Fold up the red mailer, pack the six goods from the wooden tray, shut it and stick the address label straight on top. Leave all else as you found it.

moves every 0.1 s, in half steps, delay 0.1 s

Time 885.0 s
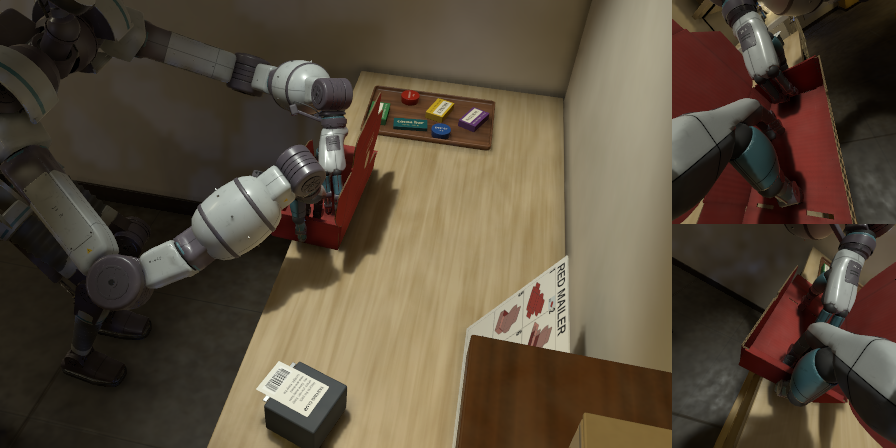C542 R486786559494598481533521592004t522545653i530569653m506570653e393770501 L501788599502600499488501599100t521502653i530382655m505381654e440770713

Rt501522492 Lt503501500m499491501
R503498497506500500500t501511497i500496499m500498500
R501486493517500496500t501500500i501500500m500499500
R501466490522500493500t500499500i501500500m500500499 Lm500493501
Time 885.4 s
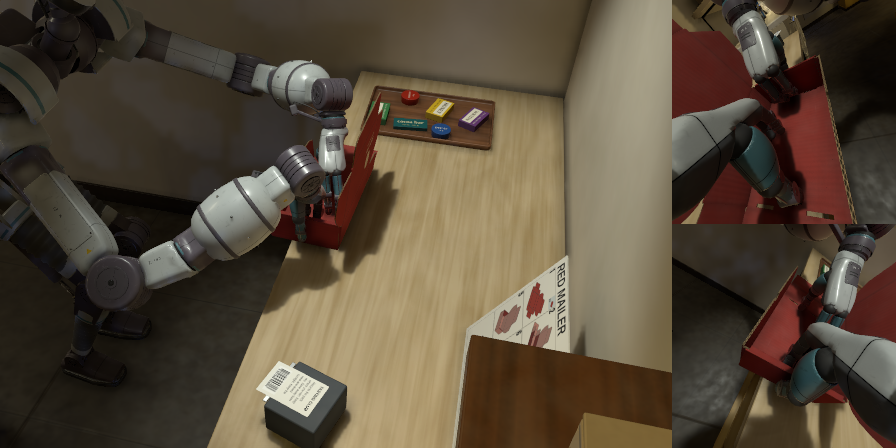C542 R486785559494598482532519593005t522545653i529569654m506571653e392770500 L501788599502600499488501599101t521502653i530382655m505380654e440770713

R501444490522500493500i500500499m500500499 Lt503501500
R501432490517498496500t500499500i500500499m500500499 Lm500494501
R500426487513498498500t500498500i500500499m500501499
R497444476507496498500t500494500i500504499m500504499 Lm500495501
